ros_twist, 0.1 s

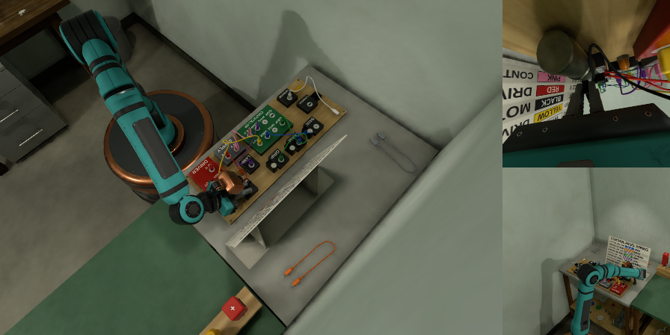R 692 159 50, 0 87 -50, -100 0 -1, 11. Camera 1059 23 1019, -39 18 -90, 55 84 -7

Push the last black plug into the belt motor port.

twist: {linear: {x: 0.000, y: 0.000, z: 0.000}, angular: {x: 0.00, y: 0.04, z: 0.00}}
gripper: {position: 0.000}
